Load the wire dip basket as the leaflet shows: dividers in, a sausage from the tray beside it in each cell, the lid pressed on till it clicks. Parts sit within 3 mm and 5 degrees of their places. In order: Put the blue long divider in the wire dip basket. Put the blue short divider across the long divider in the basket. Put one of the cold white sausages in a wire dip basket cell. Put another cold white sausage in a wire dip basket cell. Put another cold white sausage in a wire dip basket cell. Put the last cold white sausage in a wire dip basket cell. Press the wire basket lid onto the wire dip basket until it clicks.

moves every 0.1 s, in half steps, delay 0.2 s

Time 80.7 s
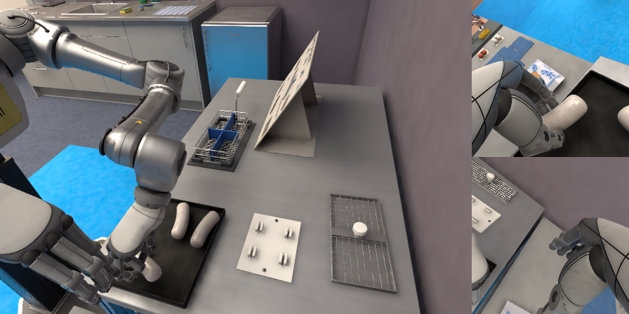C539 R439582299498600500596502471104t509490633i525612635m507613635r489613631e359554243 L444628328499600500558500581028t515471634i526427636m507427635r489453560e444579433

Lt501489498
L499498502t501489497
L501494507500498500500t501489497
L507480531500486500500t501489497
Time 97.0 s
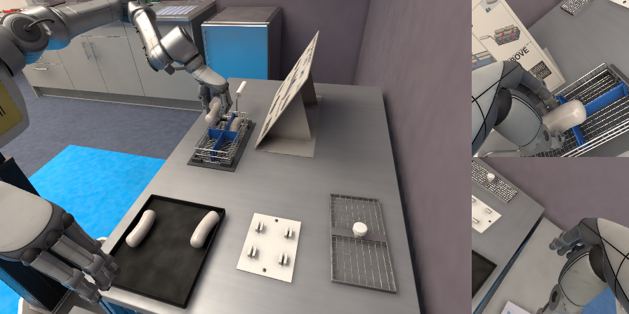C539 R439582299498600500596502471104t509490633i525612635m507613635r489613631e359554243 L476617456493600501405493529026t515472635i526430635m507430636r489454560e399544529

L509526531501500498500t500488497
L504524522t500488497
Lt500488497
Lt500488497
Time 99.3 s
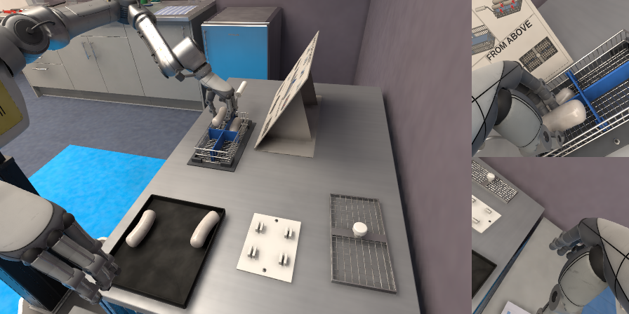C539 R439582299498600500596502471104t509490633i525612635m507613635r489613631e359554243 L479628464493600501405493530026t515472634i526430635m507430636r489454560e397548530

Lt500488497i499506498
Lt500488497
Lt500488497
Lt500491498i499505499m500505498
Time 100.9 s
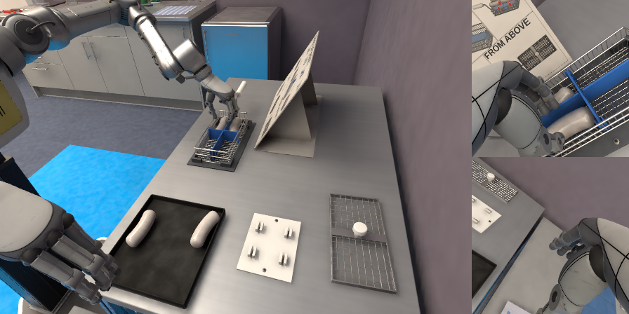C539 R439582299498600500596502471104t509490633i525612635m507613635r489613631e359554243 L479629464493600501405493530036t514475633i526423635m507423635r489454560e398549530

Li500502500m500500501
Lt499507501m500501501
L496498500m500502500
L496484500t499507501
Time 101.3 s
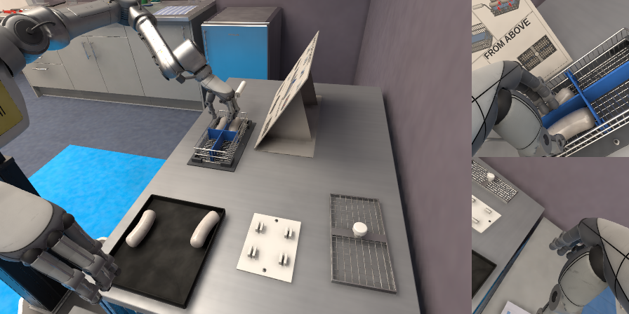C539 R439582299498600500596502471104t509490633i525612635m507613635r489613631e359554243 L479629464493600501405493530037t514477633i526424635m507422636r489454560e398549530

L494470499
L496462495500502500500t500502500i500499500m500499500r500501502
L498464490t501495500r500501506
L498468470t501493499i500499500r500501507
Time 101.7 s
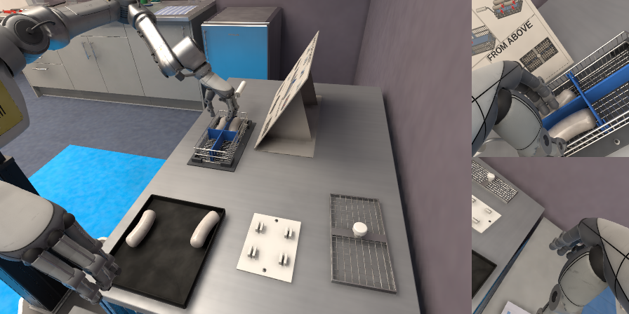C539 R439582299498600500596502471104t509490633i525612635m507613635r489613631e359554243 L479624464493600501405493530043t513483634i526424635m507424636r489454560e397545530

L495474444501502498500t501494500m500500499r500501506
L495478423499502497500r500501505
L494484411499502497500r500502504e552544468
L492488410r500501503
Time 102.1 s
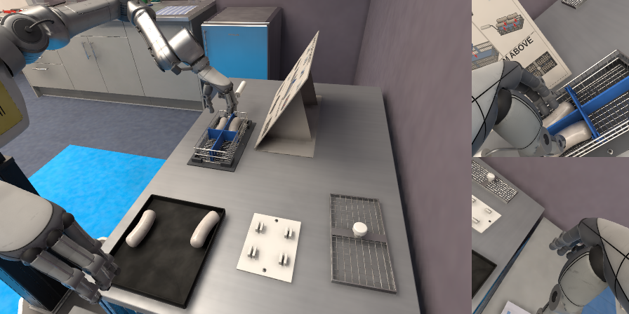C539 R439582299498600500596502471104t509490633i525612635m507613635r489613631e359554243 L478619453494600501405494531037t514476634i526423635m507423635r489456568e402549528

L491490412499504497500
L491496408499506497500
L492500402
L491502396498504499500
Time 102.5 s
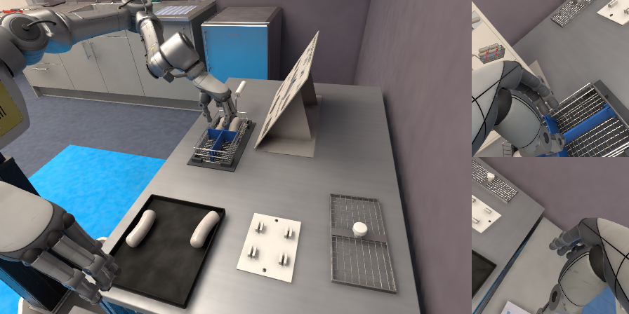C539 R439582299498600500596502471104t509490633i525612635m507613635r489613631e359555243 L477617433496600501406496534037t514476634i526423635m507423635r489457571e413559519

L491502392498506499500
L490502393
L488502397499504497500e553540415
L487502399499506497500e549530415
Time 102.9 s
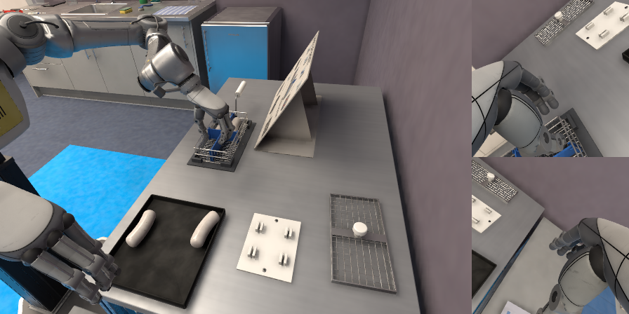C539 R439582299498600500596502471104t509490633i525612635m507613635r489613631e359555243 L476618410496600501407496536037t514476634i526423635m507423635r489457571e426572503

L488502397499506497500
L491502401499504497500
L491500408499504497500
L492500415499504497500
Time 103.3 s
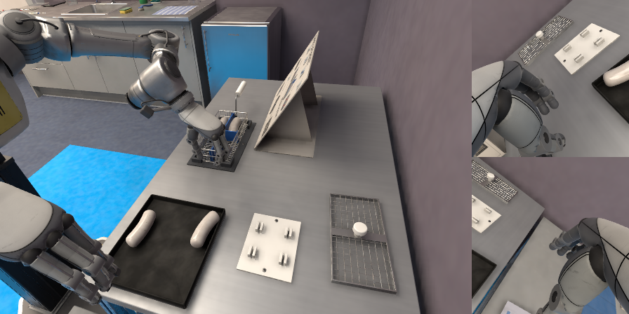C539 R439582299498600500596502471104t509490633i525612635m507613635r489613631e359554243 L474619390497600501408497540037t514476634i526423635m507423635r489457571e436578484

L493502422499504497500
L495502432497504496500e517508437
L494504438496504498500
L493512444
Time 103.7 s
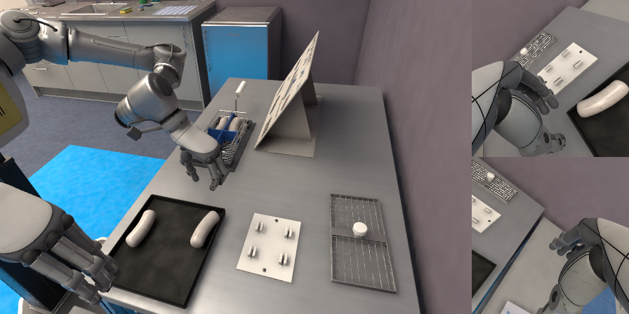C539 R439582299498600500596502471104t509490633i525612635m507613635r489613631e359554243 L473619369499600500409499542037t514476634i526423635m507423635r489457571e441581467

L493520453498502499500
L492532462
L492540471
L493540483
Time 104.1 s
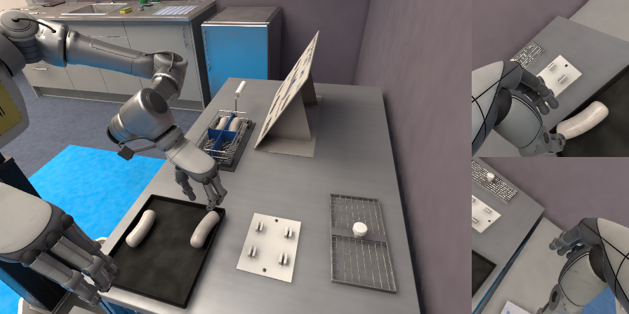C539 R439582299498600500596502471104t509490633i525612635m507613635r489613631e359554243 L472623359499600500410499544037t514476634i526423635m507423635r489457571e442585457

L494536490
L496530498
L499524502
L499518502e498504499
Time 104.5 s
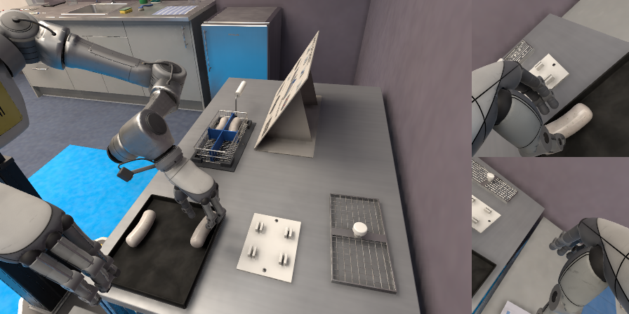C539 R439582299498600500596502471104t509490633i525612635m507613635r489613631e359554243 L471633355499600500410499544037t514476634i526423635m507423635r489457571e440590454

L498516504
L497510505
L495508504
L495508504
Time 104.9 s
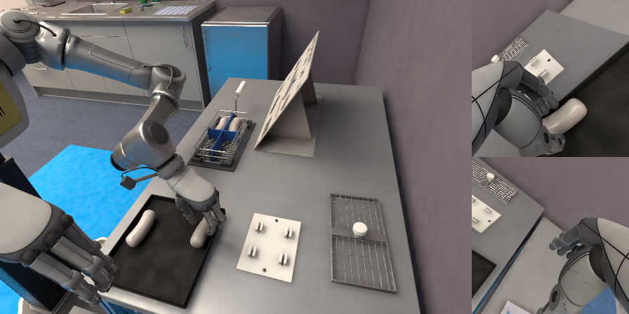C539 R439582299498600500596502471104t509490633i525612635m507613635r489613631e359554243 L471636355499600499410500544037t514476634i526423635m507423635r489457571e439591455

L495508504
L495506504
L495506504
Lm499498501
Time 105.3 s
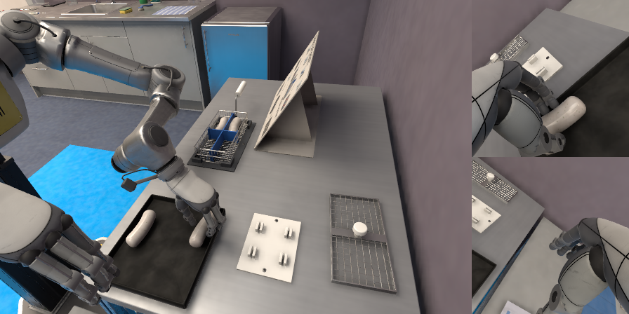C539 R439582299498600500596502471104t509490633i525612635m507613635r489613631e359554243 L470638355500600499410500544036t514476634i526423635m507424634r489457571e439592455

L496504503m499498502
hold
Lm500497502
hold
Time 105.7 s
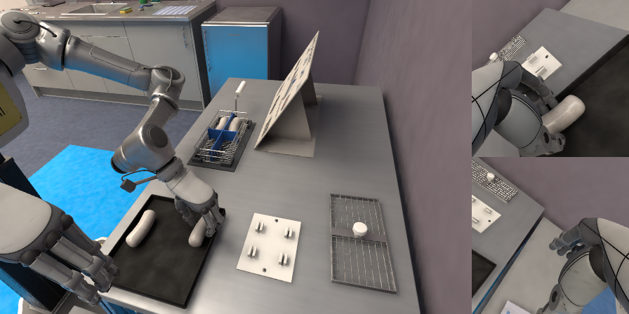C539 R439582299498600500596502471104t509490633i525612635m507613635r489613631e359554243 L470638355500600499410500544036t514476634i526423635m506424635r489457571e438593455

hold
Lt500498500i500502500m500501500
Lt501495500i500504500m500505500
Lt501495500i500504500
Lt501495500i500505500m500505500
Lt500498500i500501500m500501500
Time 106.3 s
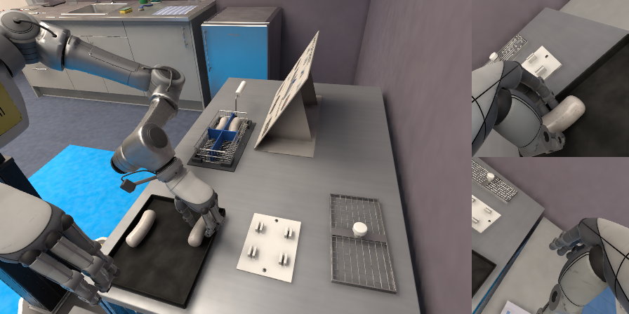C539 R439582299498600500596502471104t509490633i525612635m507613635r489613631e359554243 L470639356500600499410500544030t515473635i526426635m506428635r489457571e438593455

Lt501493499i499502500m500502499r500500499
Lt501489497i499504499m500504498r500500497
Lt501487497m500505498
Lt501487497i499507498m500507498r500500497
Lt501488497r500500497
Lt501488497r500500497
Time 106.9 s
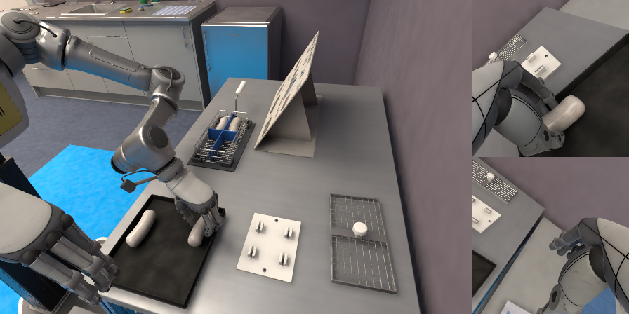C539 R439582299498600500596502471104t509490633i525612635m507613635r489613631e359554243 L470639356499600499410500544028t515472634i526426636m507428635r489456568e438593455

Lt501488497i500506499r500500497
Lt501487497r500499497
Lt501487497r500499497
Lt501487497r500499497
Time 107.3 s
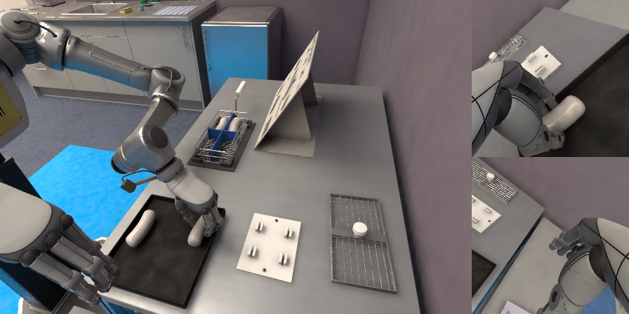C539 R439582299498600500596502471104t509490633i525612635m507613635r489613631e359554243 L470639356499600499410500544028t515472634i526427635m507428635r489456564e438593455

L500500504t501488497r500499498
Lt501488497r500499498
Lt501488497r500499499
L498500504t501487497r500499499
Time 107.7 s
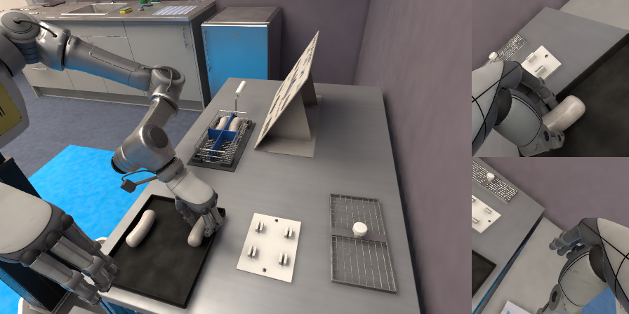C539 R439582299498600500596502471104t509490633i525612635m507613635r489613631e359554243 L470639356499600499410500544028t515472634i526427635m507428635r489455561e438593456

Lt501487497
Lt501488497
L499494502t501488497
L499486502t501488497
L499476502t501488498
L499470502t501488498
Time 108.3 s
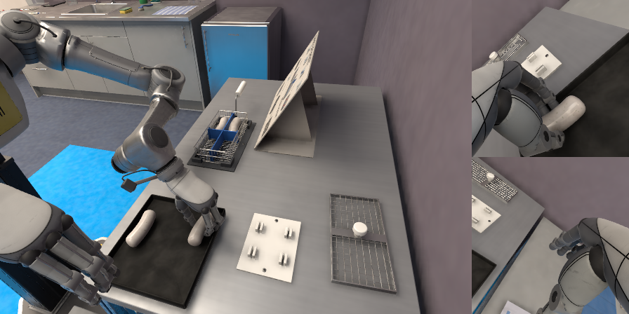C539 R439582299498600500596502471104t509490633i525612635m507613635r489613631e359554243 L470638356499600499410500544028t515472634i526427636m507428635r489454560e438592456

L500460504t501488498
L498450508t501487497
L500448513t501487497
L500452518t501487497e512470508
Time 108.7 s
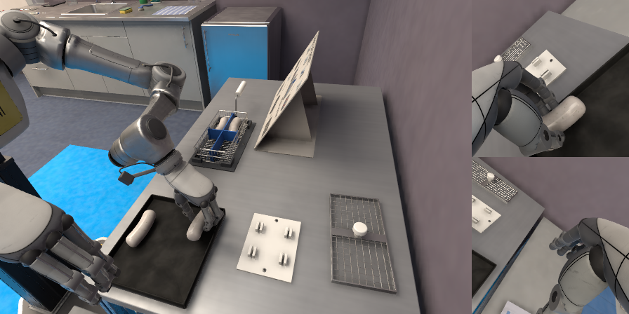C539 R439582299498600500596502471104t509490633i525612635m507613635r489613631e359554243 L470630357499600499410500544028t515472635i526427636m507428635r489454560e440589456

L502458535500498500500t501487497e508470524
L506460555500496500500t501487497e501474546
L511466575500496500500t501487497e495478563
L517474590502496501500t501487497e488478575
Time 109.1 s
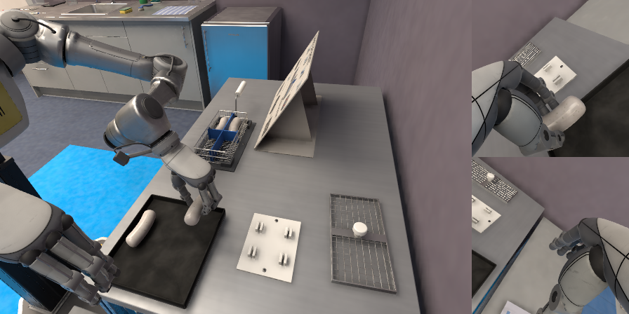C539 R439582299498600500596502471104t509490633i525612635m507613635r489613631e359554243 L471621362500600499410500543028t515472635i526427636m507428635r489454560e441583463

L518482592502494501500t501487497e484476579
L515490589500494500500t501487497
L513496588500496500500t501487497
L512500590502496501500t501487497
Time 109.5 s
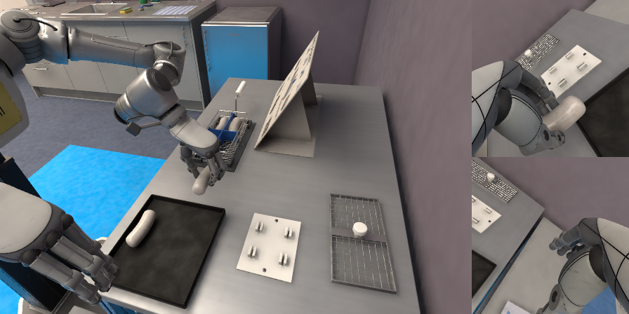C539 R439582299498600500596502471104t509490633i525612635m507613635r489613631e358554243 L475616383500600499408500539028t515472635i526427636m507428635r489454560e438578481

L509502597502494501500t501487497
L504504606500494500500
L504502606500494500500e451466583
L508498598500494500500e453458573
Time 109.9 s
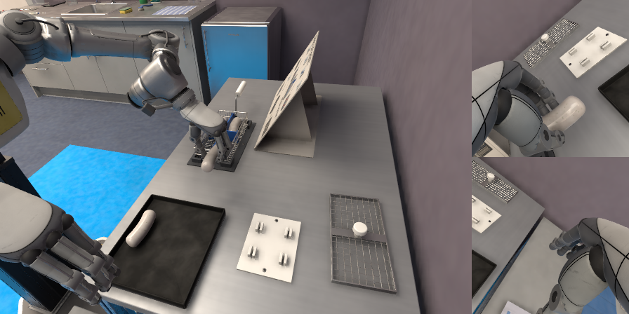C539 R439582299498600500596502471104t509490633i525612635m507613635r489613631e359554243 L477617404500600499407500536028t515472635i526427636m507428635r489454560e428574499

L508498585500494500500
L511502571502494501500
L514506557502494501500
L512510547
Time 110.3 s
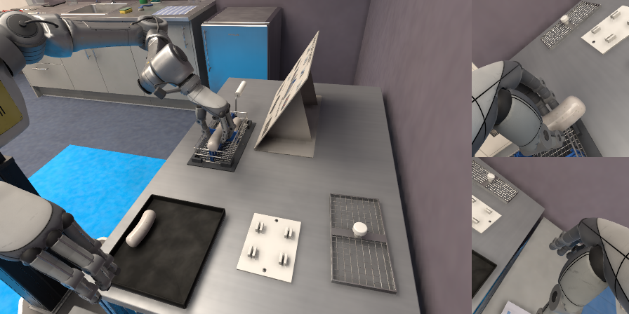C539 R439582299498600500596502471104t509490633i525612635m507613635r489613631e359554243 L479617424500600499405500531028t515472635i526427636m507428635r489454560e419566513

L508518538
L504526527
L502522517
hold
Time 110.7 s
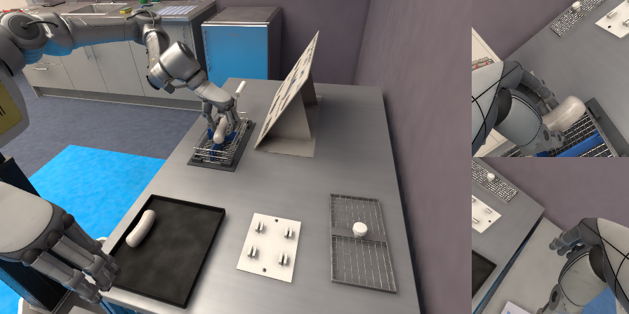C539 R439582299498600500596502471104t509490633i525612635m507613635r489613631e359554243 L481621432499600500405499530028t515472635i526427636m507428635r489454560e414565517

hold
L496498498
hold
hold
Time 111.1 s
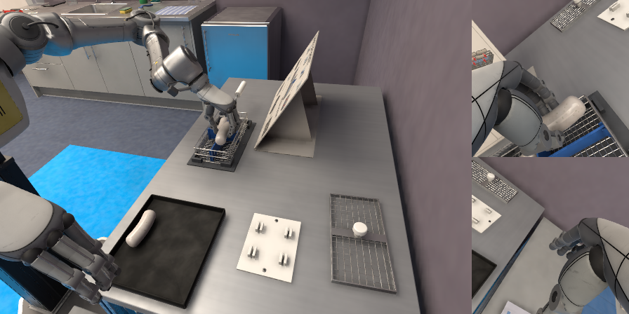C539 R439582299498600500596502471104t509490633i525612635m507613635r489613631e359554243 L482623433499600500405500530028t515472635i526427636m507428635r489454560e413565518

L496498498
hold
L496496498
hold
hold
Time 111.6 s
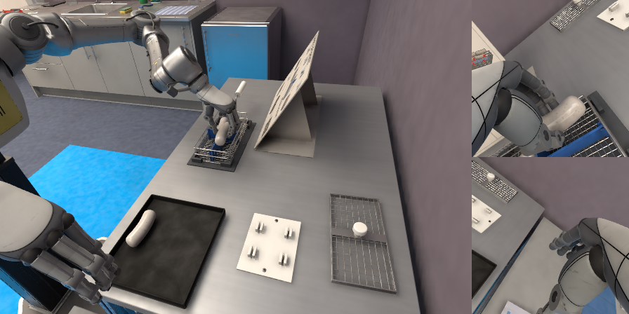C539 R439582299498600500596502471104t509490633i525612635m507613635r489613631e359554243 L482623433499600500405500530028t515472635i526427636m507428635r489454560e414565518

L499506502
L499514502
L497516501
L497514501
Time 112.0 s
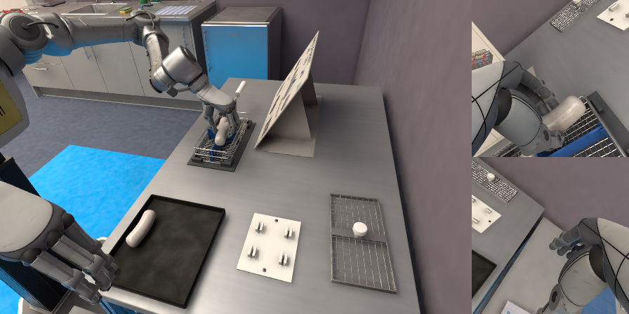C539 R439582299498600500596502471104t509490633i525612635m507613635r489613631e359554243 L482625433499600500405499530028t515472635i526427636m507428635r489454560e413567517

L497512501
L497510501
L499508502
L500506500
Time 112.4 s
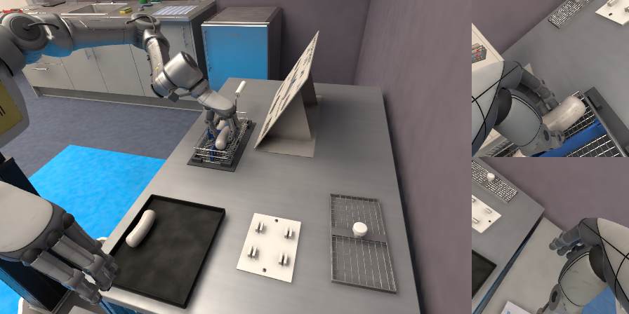C539 R439582299498600500596502471104t509490633i525612635m507613635r489613631e359554243 L482628433499600500405499530028t515472635i526427636m507428635r489454560e413569517

hold
hold
Lt501490498i499504499m500505499
Lt500497500i500501500m500502500
Lt500501500i500499500m500499500
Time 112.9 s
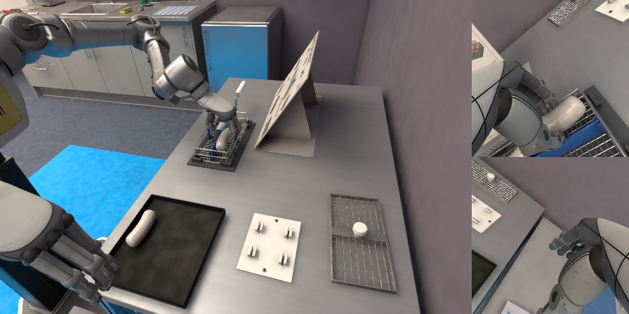C539 R439582299498600500596502471104t509490633i525612635m507613635r489613631e359554243 L482629433500600500405500530028t515472635i526427635m507428635r489454560e413569517

hold
Li500498500m500498500
Lt500500499m500498500
Lt500502499i500496500m500496500
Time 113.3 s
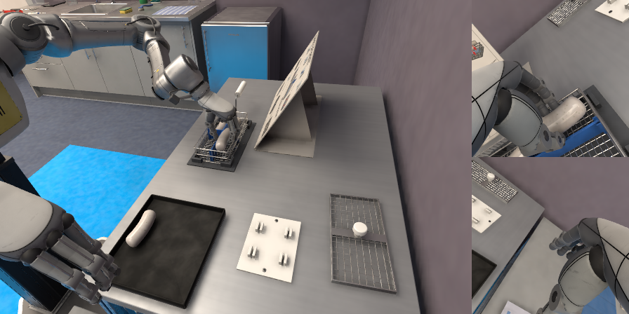C539 R439582299498600500596502471104t509490633i525612635m507613635r489613631e359554243 L482629433500600500405500530031t514475635i526427635m507428635r489454560e413569517

Lt499504500i500494500m500494500
Lt499503500i500493500m500494500
Lm500494500
Li501495501m500495501
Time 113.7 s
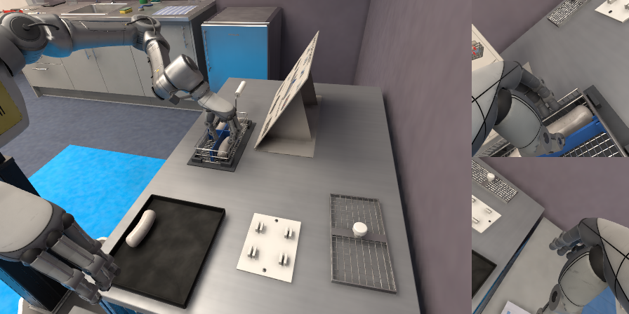C539 R439582299498600500596502471104t509490633i525612635m507613635r489613631e359554243 L482629433499600500405500530037t514477634i526424635m507425635r489454560e413569517

Li501495501m500495501
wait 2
L500482500
L499466497i501495501m500495502
L497462496i500499500m500501501r500501502
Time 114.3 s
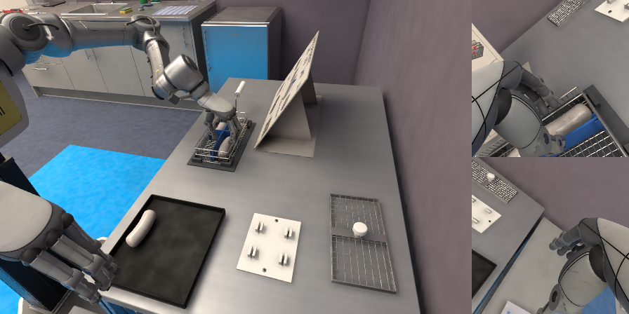C539 R439582299498600500596502471104t509490633i525612635m507613635r489613631e359554243 L481629433499600500405499530039t514477634i526422635m507422635r489454560e413568517

L493466492t500499500i499503500m500503500r500501505
L478468473i499504499r500501506
L462474451m500502499r500501506e525504477
L453482435500500500500t500499500i500502500r500501506
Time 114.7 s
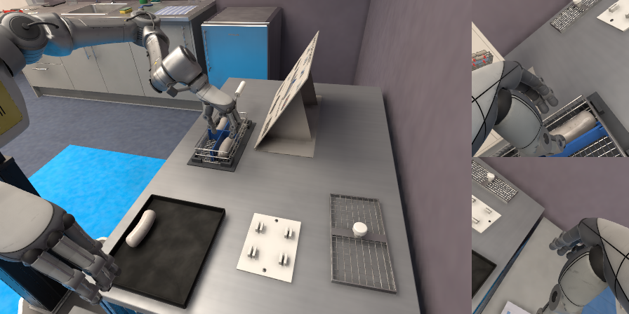C539 R439582299498600500596502471104t509490633i525612635m507613635r489613631e359554243 L480620430500600500405500530039t514477634i526421636m507422636r489455564e415566517

L446490425r500501505
L446496425r500501503
L448500426
L448500417
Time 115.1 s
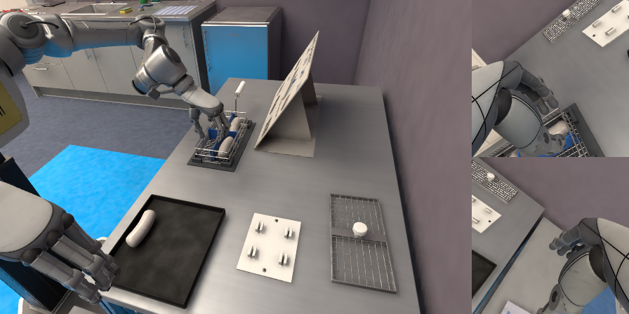C539 R439582299498600500596502471104t509490633i525612635m507613635r489613631e359554243 L470618417500600499405500530037t514476634i526423636m507423635r489456570e421572508

L445502406
L443500401e549542401
L442500403e544536397
L442498407e537536393
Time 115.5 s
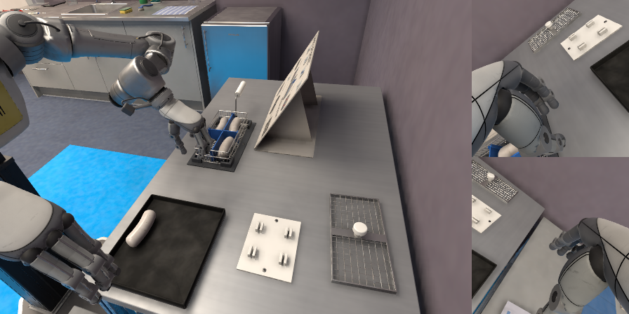C539 R439582299498600500596502471104t509490633i525612635m507613635r489613631e359554243 L459619398500600499405500530037t514476634i526423636m507423635r489457571e431582490

L444498413e528532393
L447500419e520526400
L453504426e514524408
L460506439e507520420
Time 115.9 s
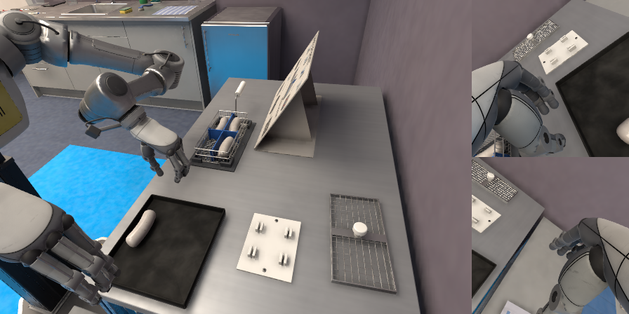C539 R439582299498600500596502471104t509490633i525612635m507613635r489613631e359554243 L445619375500600500404500530037t514476634i526423636m507423635r489457571e437589467

L466508449e502516436
L471514456e498516447
L475524462e492520458
L477536470e489522469
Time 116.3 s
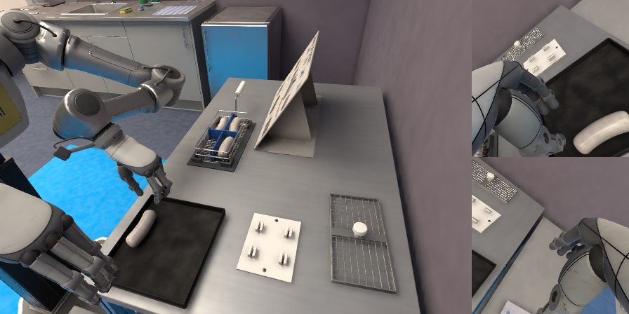C539 R439582299498600500596502471104t509490633i525612635m507613635r489613631e359554243 L439620364500600500405500530037t514476634i526423636m507423635r489457571e438594451

L481546479e487524482
L489542487e488522494
L494534495e490516502
L496528500e493512505
